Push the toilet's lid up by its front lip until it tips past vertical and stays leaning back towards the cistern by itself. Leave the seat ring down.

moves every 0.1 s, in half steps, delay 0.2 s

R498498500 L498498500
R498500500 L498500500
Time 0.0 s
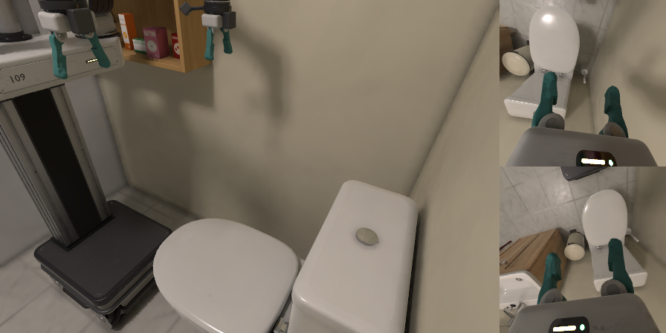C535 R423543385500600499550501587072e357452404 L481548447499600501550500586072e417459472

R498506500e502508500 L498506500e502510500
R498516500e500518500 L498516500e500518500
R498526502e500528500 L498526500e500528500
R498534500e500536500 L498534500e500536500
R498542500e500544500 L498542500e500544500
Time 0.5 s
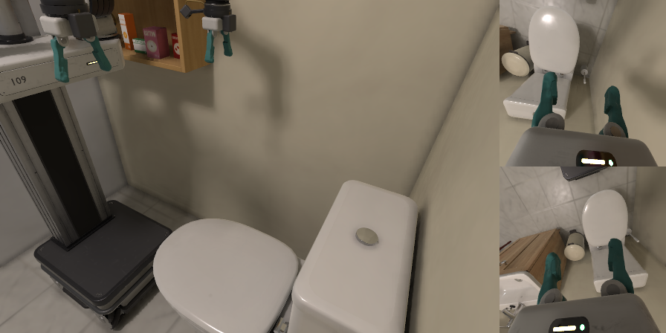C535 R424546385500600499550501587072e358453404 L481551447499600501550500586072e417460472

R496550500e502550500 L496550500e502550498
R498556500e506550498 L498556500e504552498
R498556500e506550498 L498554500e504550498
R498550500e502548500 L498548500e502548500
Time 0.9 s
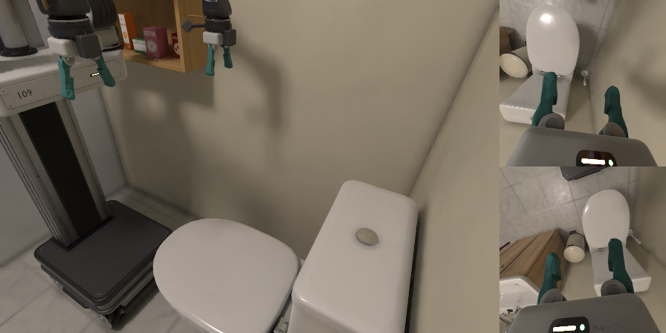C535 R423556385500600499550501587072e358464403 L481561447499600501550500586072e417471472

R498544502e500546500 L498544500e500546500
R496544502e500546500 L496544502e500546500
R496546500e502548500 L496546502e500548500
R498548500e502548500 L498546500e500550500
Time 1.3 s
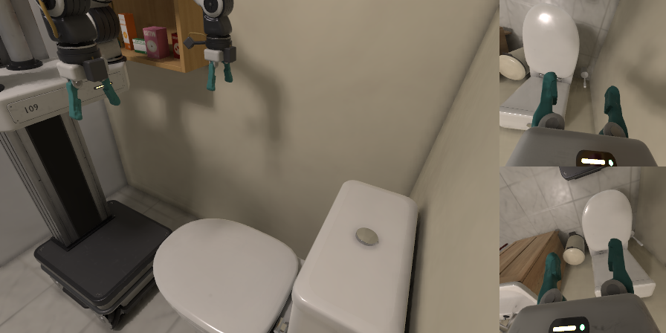C535 R424564385500600499550501587072e358470403 L481569447499600501550500586072e418478472

R500546500e502548500 L500544500e500548500
R498546500e502548498 L498546500e502548500
R498544500e500546500 L498544500e500548500
R498546500e500548500 L498546500e502548498
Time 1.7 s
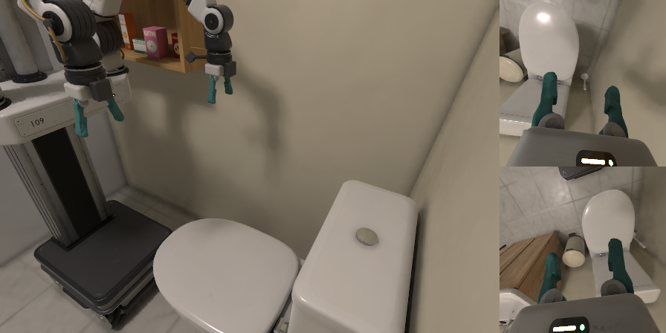C535 R424574385500600499550501587072e358480403 L481579447499600501550500586072e418487472

R498546500e500548500 L498544500e500548498
R498544500e500548500 L498544500e500548500
R498546500e500548500 L498546500e500548500
R498544500e500548500 L498544500e500548500
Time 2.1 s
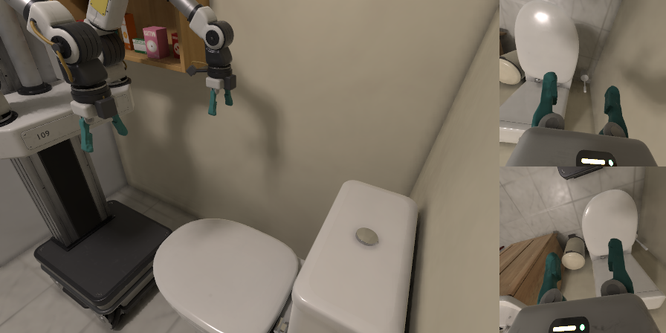C535 R423584385500600499550501587072e358491403 L481589447499600501550500586072e418498472

R498548500e502548500 L498546500e500548500
R498546500e502548500 L498546500e500548500
R498548502e502548500 L498548500e502548500
R498546500e500548500 L498548500e502548500
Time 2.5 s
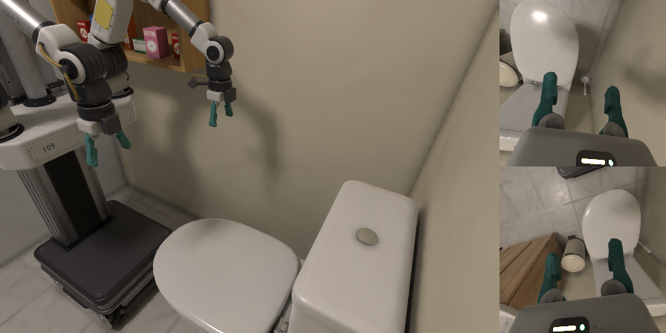C535 R423593385500600499550501587072e358500403 L481598447499600501550500586072e418507472

R498544500e500548500 L498544500e500548500
R498544500e500548500 L498544502e500548500
R498546500e500548500 L498544502e500548500
R498548500e502548498 L498546500e502548500
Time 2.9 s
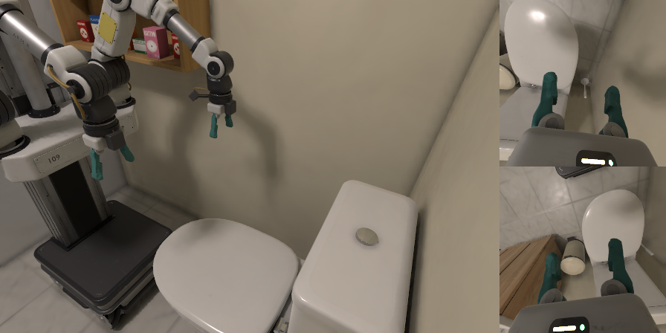C535 R423601385500600499550501587072e358507403 L481606447499600501550500586072e418514472

R498546500e502548498 L498546500e502548500
R498544500e500546500 L498544500e500548498
R498542500e500546500 L498542500e500546500
R498538502e498546500 L498538500e498546500
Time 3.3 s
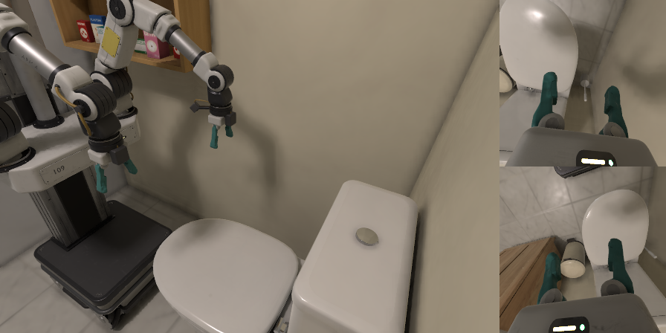C535 R423611385500600499550501587072e358518403 L481616447499600501550500586072e418526472

R498530502e496544502 L498530500e496542502
R498520500e496532502 L498520500e496530500
R498512500e500516500 L498510500e500516500
hold
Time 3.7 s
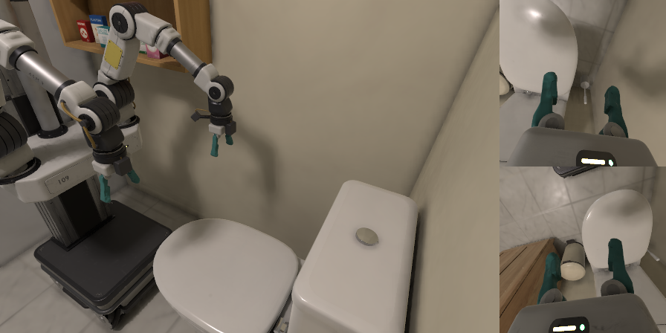C535 R423617385500600499550501587072e358525403 L481622447499600501550500586072e417532472

hold
hold
hold
L488514498500502498460
L478530494500502498460
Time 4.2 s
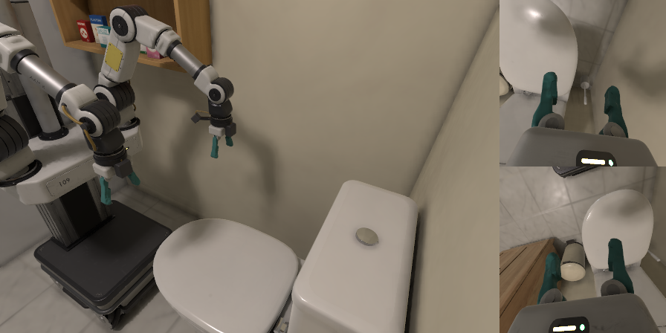C535 R423618385500600499550501587072e357527404 L481623447499600501550500586072e417534472

L466542493498504496460
L462544493498504496500
L460548493498504494500
L458550493498504492460
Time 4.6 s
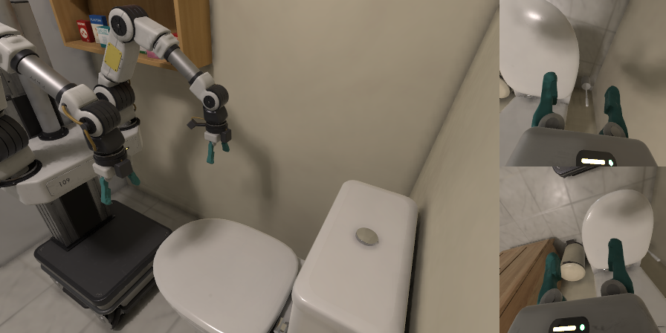C535 R423618385500600499550501587072e357527404 L476630446501600500552500585062e416533471

L456556493496506490463
L454560493494506490500
L454560491494506488500
L452558491494506488500
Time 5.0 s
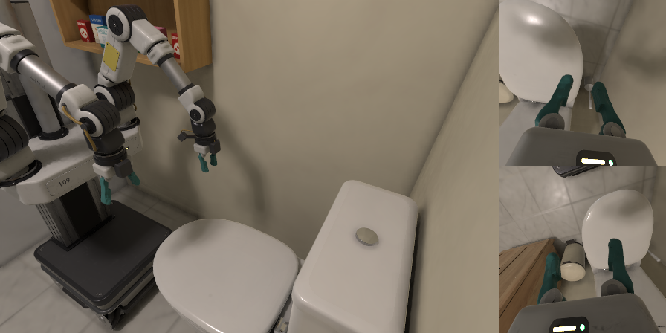C535 R423618385500600499550501587072e357527404 L469640445506600498555499584020e415533471

L450560491492508486500
L452564493490508484500
L454564491490508484500
L454564491488508482500
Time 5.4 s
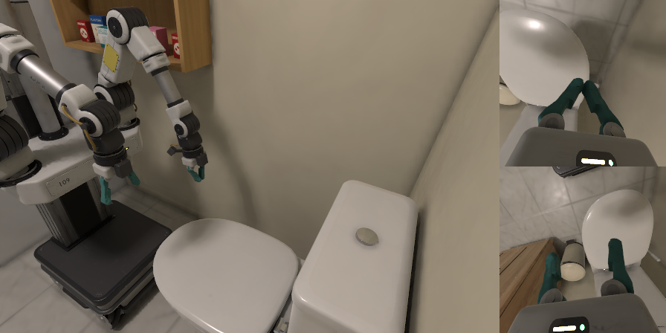C535 R423618385500600499550501587072e357527404 L459654443515598492559498581000e417535467

L456562493486510480500
L456562495486510480500
L458562493486510480500
L458560489484512480500
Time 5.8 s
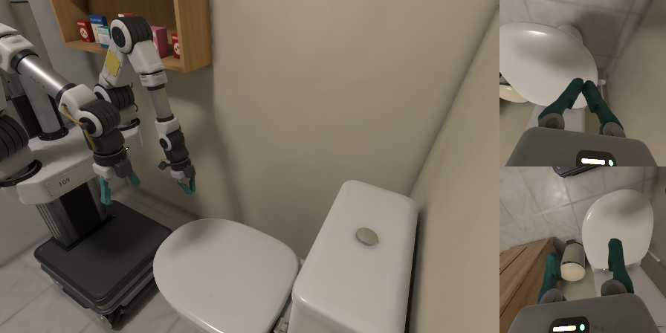C535 R423618385500600499550501587072e357527404 L451666441526595482563497577000e422541460

L460556491482512478500
L464552491480512478500
L466550493480512478500
L470550491478514478500
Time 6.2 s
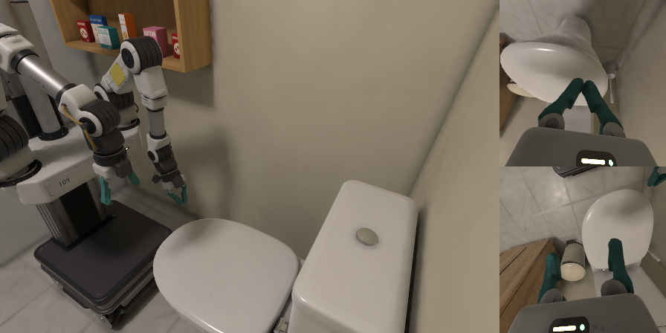C535 R423618385500600499550501587072e357527404 L444676439535589471568497573000e428550452

L470548491478514478500
L472546493476514478500
L474540492476514478500
L476538492476516480500
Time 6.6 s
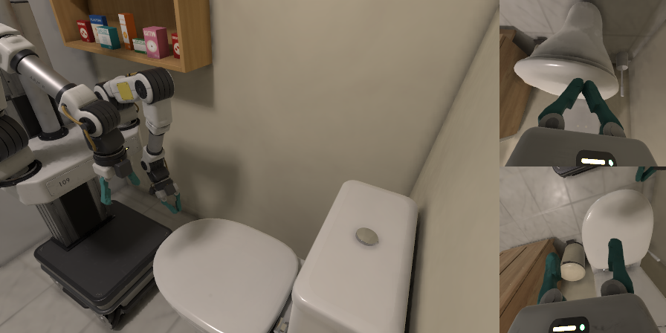C535 R423618385500600499550501587072e357527404 L438686438544579456574497568000e435569445

L478536492476516480500
L478536492474516482500
L478532492474516482500
L480528490476518484500
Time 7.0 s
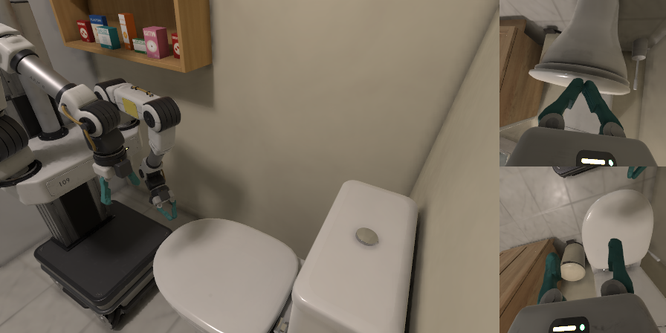C535 R423618385500600499550501587072e357527404 L434693436548564440580497560000e438589442

L484524492476518486500
L486520494476516488500
L484518496478516488500
L486516498480514490500
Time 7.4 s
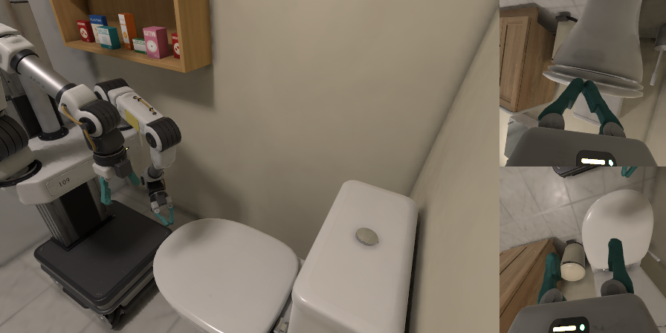C535 R423618385500600499550501587072e357527404 L431699434545548425586499551000e437606442

L488514498482514492500
L490512498484512494500e494538516
L494506498490508494500e500522514
L498502500494504498500
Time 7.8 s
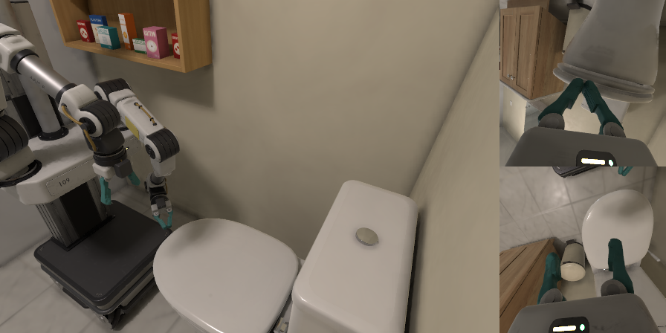C535 R423618385500600499550501587072e358527403 L428702434540534415591500542000e433618444

hold
L498498500500500500500
hold
hold
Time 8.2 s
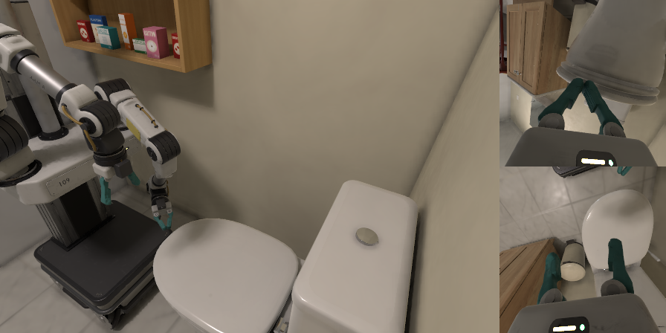C535 R423618385500600499550501587072e358527403 L428703434538531413591500540000e434620445

L504502494498500498500
L506506486496500498500
L510510478494500498500
L510510476492500496500
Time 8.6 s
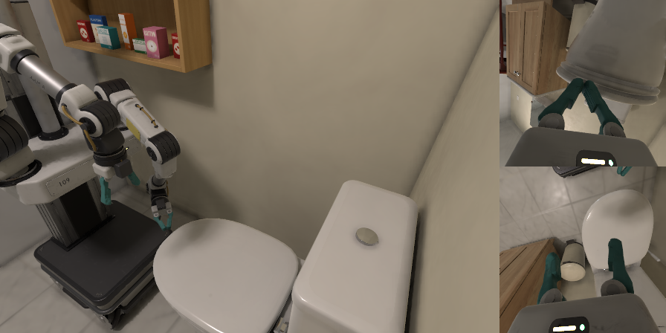C535 R423618385500600499550501587072e358527403 L428703433539531413591500541000e434620445

L512508474492500496500
L509508472490500496500
L511504470490500496500
L511500470490500494500
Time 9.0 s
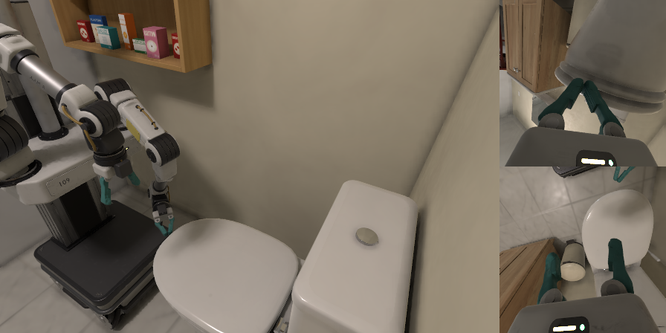C535 R423618385500600499550501587072e358527403 L430705427539524411591500541000e433622446

L511496470492500494500
L509496472492500496500
L510496476494500498500
L508496482494500498500
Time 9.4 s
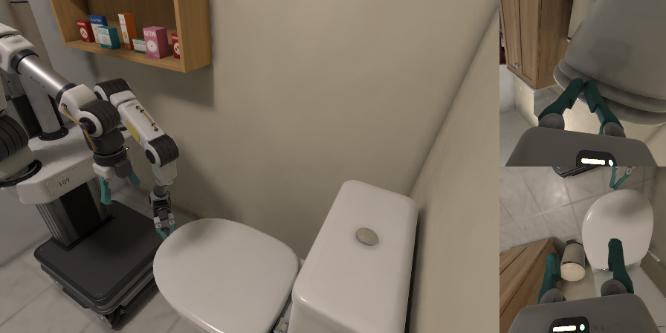C535 R423618385500600499550501587072e358527403 L433705421540518410591500541000e432623446

L504496488
hold
hold
L500498502
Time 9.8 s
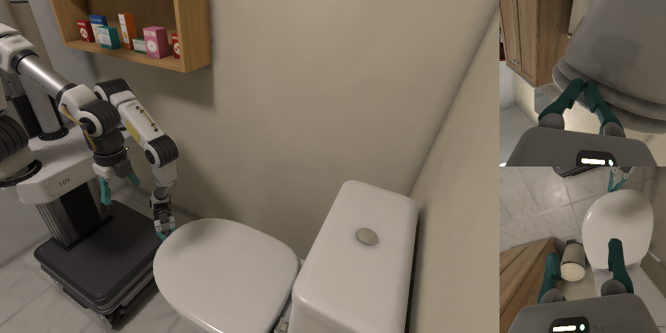C535 R423618385500600499550501587072e358527404 L434705418540515410591500541000e432623445

hold
hold
L502492498
L504488496
L504482496
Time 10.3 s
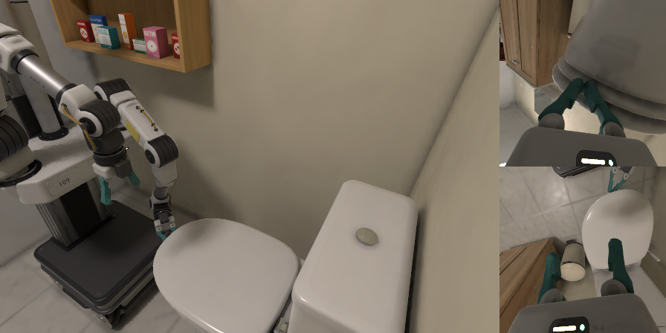C535 R423618385500600499550501587072e358527403 L434705418540515410591500541000e432623445

L500480498
L500476498
L502472498
L506466496498498498500
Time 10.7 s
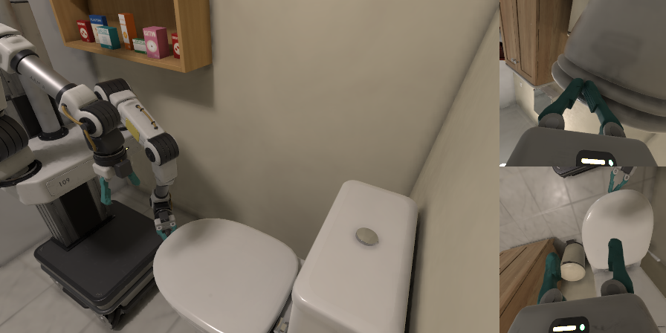C535 R423618385500600499550501587072e358527403 L435702418540515410591500541000e433621445

L510464496498496498500
L512460496498494498500
L512458494500494500500
L514454492500494500500
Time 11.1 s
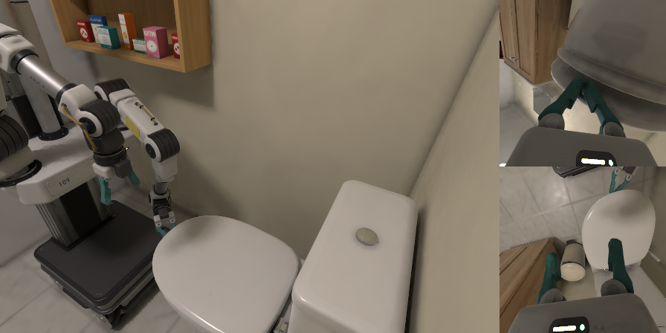C535 R423618385500600499550501587072e357527404 L435697418541515410591500542000e434616443

L514450492500494498500
L514446492498494498500
L512444494498494498500
L512446494498492500500
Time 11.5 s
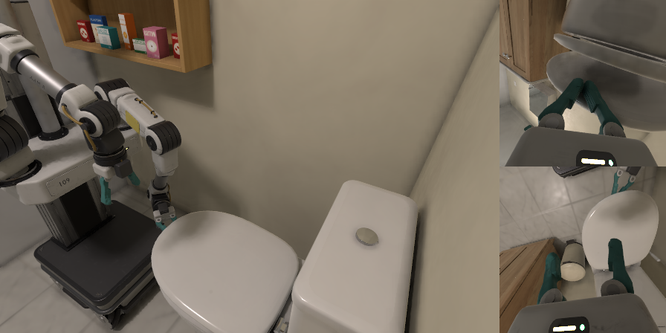C535 R423618385500600499550501587072e358527403 L437689416545516412589500545000e436608442

L510450496
L508466498
L504484500498498498500
hold
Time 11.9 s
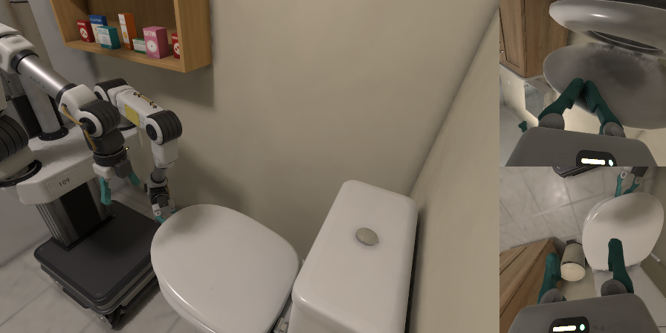C535 R423618385500600499550501587072e358527403 L439679415549515414587500549000e438597442

hold
L500496500
L502492500
L504484500500498500500
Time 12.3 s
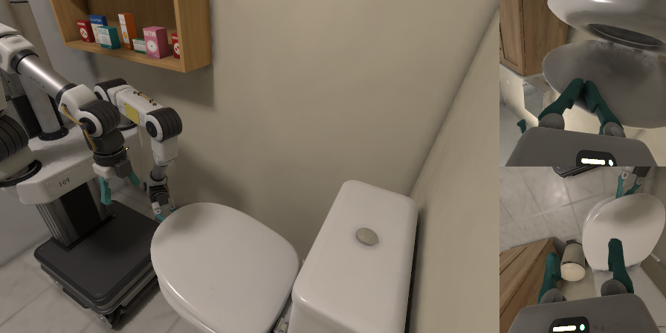C535 R423618385500600499550501587072e357527404 L440678415549515414587500550000e438597442

L506476500502498500500
L506470500502496500500
L508466500
L512462500500496500500
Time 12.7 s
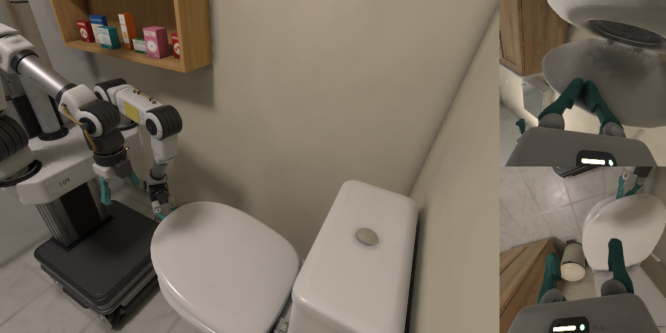C535 R423618385500600499550501587072e357527404 L440675415550516415586500550000e439593442

L514458500500496500500
L516454498502494502500
L516450498502494502500
L518448496502494502500
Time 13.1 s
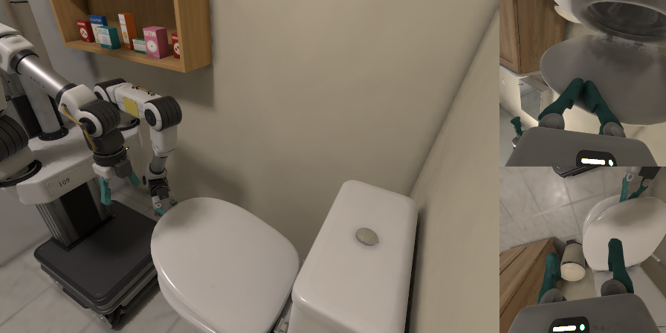C535 R423618385500600499550501587072e357527404 L442669415552516416585500552000e439587443

L520444496502494500500
L522442494502494500500
L524440494500492500500
L526438492500492500500
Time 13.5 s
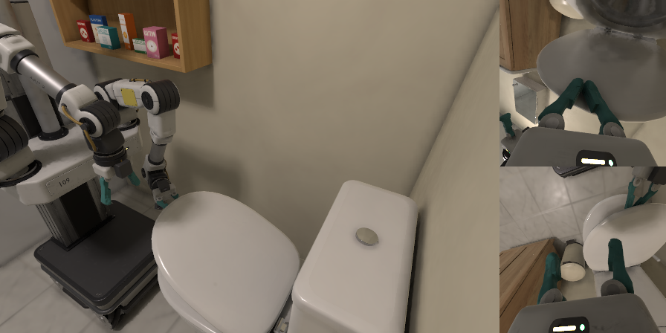C535 R423618385500600499550501587072e358527403 L446659414555519419583500556000e437572446

L530436489500492500500
L532434487500492500500
L536432485500492500500
L538432483500492500500
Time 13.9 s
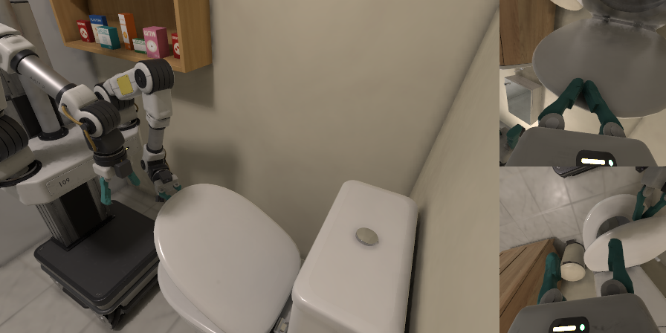C535 R423618385500600499550501587072e358527403 L450649412558520421581500559000e434561449

L540434485500490500500
L542436485500490500500
L542438487500490498500
L546438487500492498500
